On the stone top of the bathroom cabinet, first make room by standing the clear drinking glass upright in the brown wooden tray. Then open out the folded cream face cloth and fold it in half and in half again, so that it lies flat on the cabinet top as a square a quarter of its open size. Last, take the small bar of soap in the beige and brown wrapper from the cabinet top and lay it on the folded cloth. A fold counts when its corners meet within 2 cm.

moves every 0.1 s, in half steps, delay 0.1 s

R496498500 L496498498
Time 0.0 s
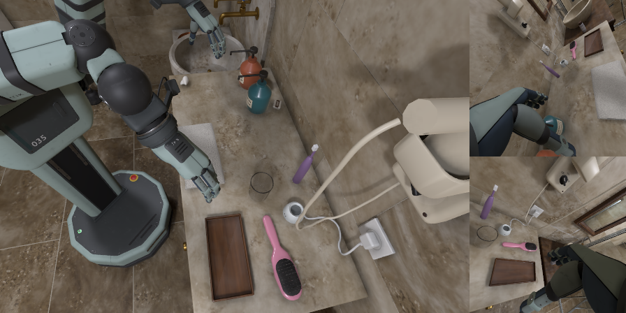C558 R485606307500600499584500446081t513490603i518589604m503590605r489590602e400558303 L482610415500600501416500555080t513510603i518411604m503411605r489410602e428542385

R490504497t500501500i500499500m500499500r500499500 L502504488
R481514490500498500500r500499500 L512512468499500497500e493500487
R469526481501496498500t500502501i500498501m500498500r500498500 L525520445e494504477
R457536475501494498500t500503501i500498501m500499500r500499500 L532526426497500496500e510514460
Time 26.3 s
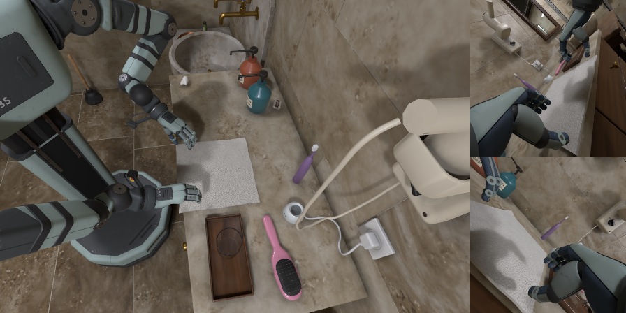C558 R471673322542590515588456518048t512509605i518569605m504569606r490570602e408591268 L460675369533590472423543546060t513497604i517424605m503424605r490424602e440621451

R472530494503498495500 L467532494497502494500e459532496
R486516497 L484518496e479518498
L494506499
hold
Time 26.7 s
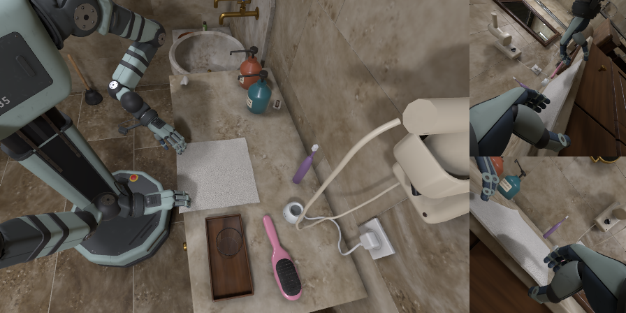C558 R467678321544588517586453518049t512509605i518570605m504570606r490570602e407595268 L454680368536588470425547546063t513499604i517422605m503422605r490422602e434625451

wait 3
R497498501
hold
hold
R497498501 Lt500499500i500501500m500501500
R499506502 L501504503
R500516504 L506514506r500501500
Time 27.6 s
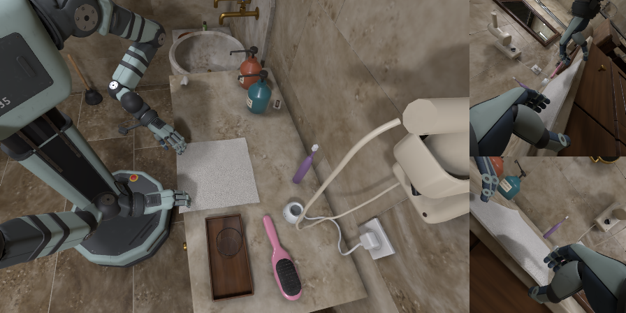C558 R467678322544588517586453518049t512509605i518570605m504570606r490570602e407596268 L454680369536588470425547546063t513498604i517423605m503423605r490422602e434625451

R501522507 L508520506500498500500
R502520505498502499500 L508520506
R499516502 L504514505
R497508501 L501508503
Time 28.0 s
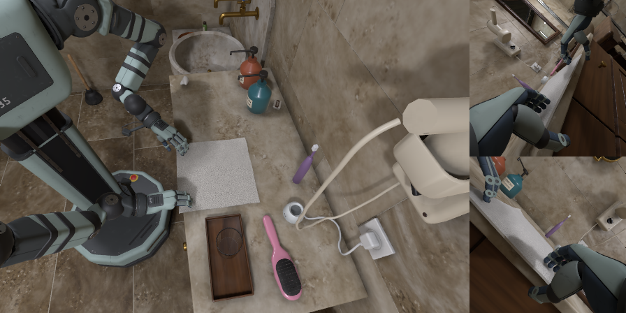C558 R468682323544588516587453518049t512509605i518570605m504570606r490570602e408600270 L456684370536588470424547545062t513498604i517423605m503423605r490423602e435625450

R497506501 L497504501
Lm500501500
hold
Lm500502500
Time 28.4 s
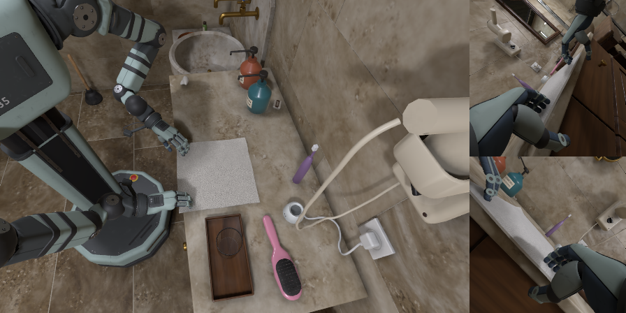C558 R468683323545588516586453518049t512509605i518570605m503571605r490570602e408601271 L456685370537588470424547545063t513498604i518423605m503422605r490423602e435625450

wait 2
R498504499501498503500t500502500i500498500m500498500r500498500 L501504498t500497500i500504500m500503500r500503500
R501504498t501503500m500499500r500495500 L504502497t500495500i500505500m500505500r500505500
R503502499t501508499i500495500m500497500r500495500 L504502497t500494500i500506500m500505500r500505500
R504502500t500502500i500497500r500498500 L504502497t500494500i500506500m500505500r500505500
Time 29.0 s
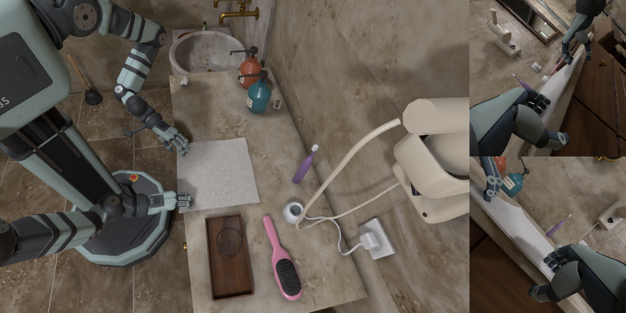C558 R468683323544588517586453518044t513512605i518569605m503569605r490567602e408600271 L457685370537588470424548545055t513494604i518426605m503425604r490427602e435625450

R504502500t500503500i500495500m500495501r500497500 L504500497t500495500i500506500m500505501r500505500
R503500499t500503500i500495500r500496500 L502500496t500495500i500506500m500505501r500505500
R503500499i500495500m500496501r500496500 L500500496t500495500i500506500m500505501r500505500
R503502499t500504500i500495500m500495500r500496500 L496500495i500505500m500505500r500505500
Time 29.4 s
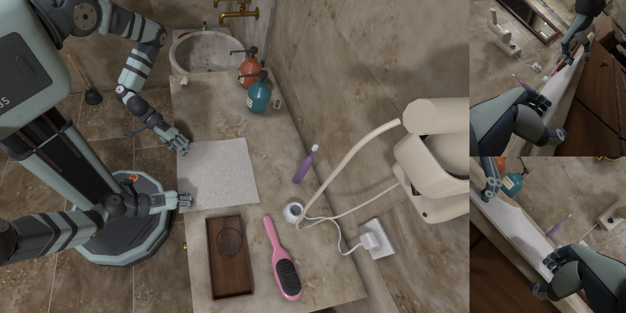C558 R469682323544588517586453518036t513516604i518564605m504565605r490563602e408600271 L458684369537588470424548545044t513488604i518431605m503430605r490433602e436625450

R500502500t500503500i500495500m500495500r500496500 L494500494t500496500i500505500m500505500r500505500
R496502498t500504500i500494500m500495500r500496500 L492500494t500497500i500505500m500506500r500505500
R492502498t500504500r500496500 L492500494t500496500i500505500m500504500r500505500
R490502497t500504500i500494500m500495500r500496500 L490500493i500506500m500506500r500505500e490504502
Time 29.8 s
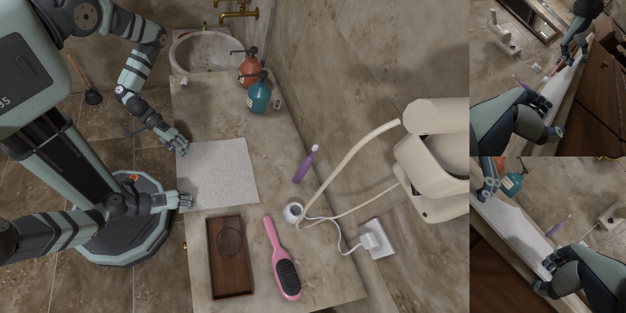C558 R469682323544588517586453518028t513520604i518560606m504562605r490559602e408599271 L458683368537588470424547545036t513484604i518436605m503434605r490438602e436626449

R490502497t500504500m500495500r500496500 L489500494t500497500m500508500r500505500
R490502497t499504500i500493499m500495500r500495500 L489500494t500496500i500506500m500510500r500505500
R490502497t499504500m500494500 L492500494m500510500r500505500
R492500498t500504500i499493499r500495499 L494500494t500495500i500506500m500499500r500505500
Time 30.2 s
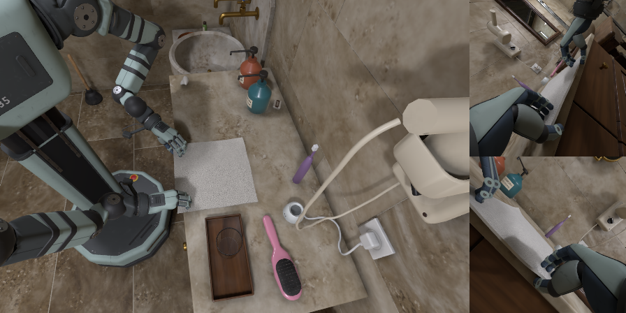C558 R468681323544588517586453518020t512525604i518556606m504558606r490555603e408599270 L457682367537588470424548545026t513480604i517441605m503440606r490443602e434627449

R492500498t500504500i499494499m500494499 L496500495i500505500r500505500
R490502497m500493499 L498500495t500496500i500505500r500505500
R493502496t500500499i500498500m500496500r500498500 Lt499496500i500506500
Rt500505498i500495499m500497499r500496500 Li500507500
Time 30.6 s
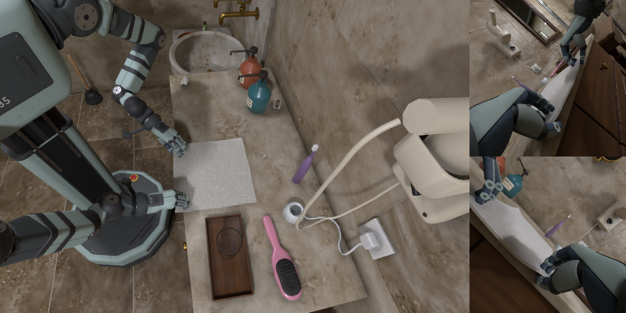C558 R468681323544588517586453518013t513528604i517553606m504555606r490551602e408598270 L457682366537588470424547545022t513476605i517444606m503438605r490447603e434627449

Rt501511496i500492497m500496498r500496500 Lt500495500
Rt501514496i500490497m500495498 Lt501494499i500507498m501503500
Lt501488496i500510496m501505499
Rr500497499 Lt502483494i500514495m500507498r500503499
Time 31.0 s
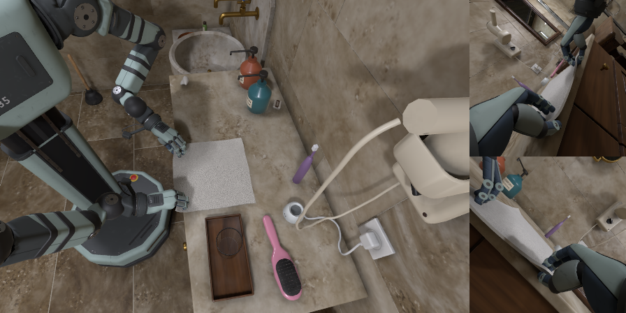C558 R468681323544588517586453518003t513536602i518550605m504552605r489549602e408598270 L457682366537588470424547545017t513473604i518446606m504440605r490448603e434627449

Rt501508497i499492497m500496499 L496502500m500505499
Ri499491497
Lt500491497i499511497r500501500
R496500498 L496502500t500490497i499512497
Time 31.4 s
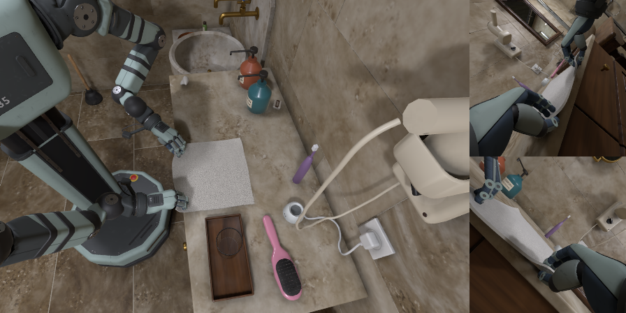C558 R468681323544588517586453518002t513537602i518550605m503551605r489548602e408598270 L457681366537588469424548545009t514468603i518446606m504445604r489450602e434627449

R503490499 L502490501t501490496
R509476500 L507478504t501489496i499513496m500501500r500502500
R514466503t501508497 L513468505r500502500
R517462502m500498499 L513464505
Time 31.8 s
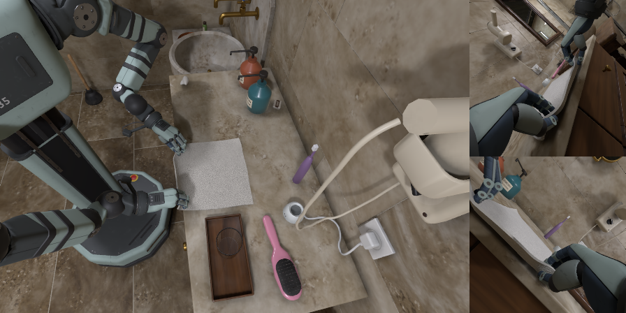C558 R470677323544588517587454518000t514537602i518549605m504549604r489547601e409594269 L459678367536588470424547545002t512463602i518450605m504446604r489451602e437624450

R512466502 L512466502t501498500i499508498r500501500
R509472500i499491497 L510472503t501502501i499506498m500499500
R504484500 L504482500r500501500
Li499506498
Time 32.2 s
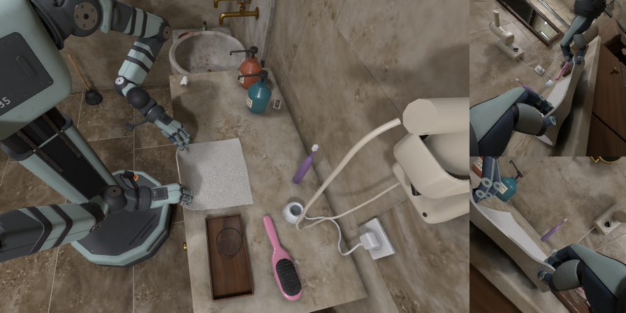C558 R472671324544588516587454518000t513537602i517549605m503549604r489547601e409589269 L462672367536588470424547545004t512465603i518451605m504445604r489452602e439621452

Lr500501500
hold
Re496506495
Re484520483
Re469534468
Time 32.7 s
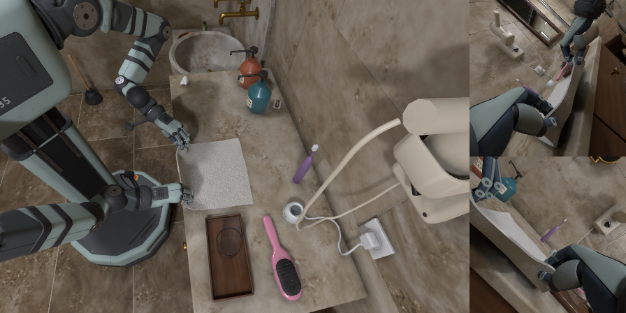C558 R472671324544588517587454518000t513537602i517549605m503549604r489547601e408591267 L462672367536588470424547545005t512466603i518452605m504445604r489453602e439621452

Re465542468
Re463542471
R496500500e463544476 L497500501
R509492500499500502500e478526486 L510492503502500501500
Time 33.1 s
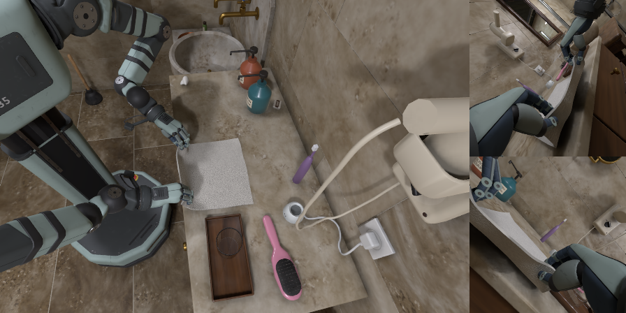C558 R472671324544588516587454518000t513537602i517549605m503549604r489547601e400600261 L462672367536588470424547545005t512466603i518452605m504445604r489453602e439621452

R532478503494500506500e507494504 L534478504507500504500
R555466507492502511500e527466517 L556468505511500506500
R572458509489504517500t501509497e543458534 L571460506512498507500
R570458508490504515500e541462538 L569462507513496509500t501497499
